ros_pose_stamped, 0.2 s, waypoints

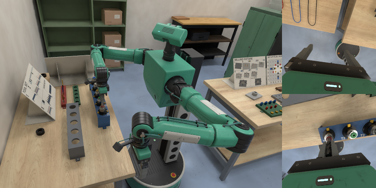R 470 -46 198, 0 1 -100, -1 -100 -1, 16. L 437 549 306, 0 0 -100, 0 -100 0, 110. Base. Camera 640 979 960, -33 -76 -56, -94 34 9
right_pose: {position: {x: 0.4701, y: -0.0458, z: 0.1980}, orientation: {x: -1.000, y: 0.004, z: 0.001, w: 0.003}}
right_gripper: {position: 0.0156}
left_pose: {position: {x: 0.4365, y: 0.5486, z: 0.3056}, orientation: {x: 1.000, y: 0.000, z: -0.001, w: 0.001}}
left_gripper: {position: 0.1100}
base: {forward: 0.0000, left: 0.0000, turn_left: 0.000}

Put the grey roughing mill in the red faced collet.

right_pose: {position: {x: 0.4697, y: -0.0464, z: 0.1792}, orientation: {x: -1.000, y: 0.004, z: 0.001, w: 0.001}}
right_gripper: {position: 0.0000}
left_pose: {position: {x: 0.4367, y: 0.5485, z: 0.3056}, orientation: {x: 1.000, y: 0.000, z: 0.000, w: 0.000}}
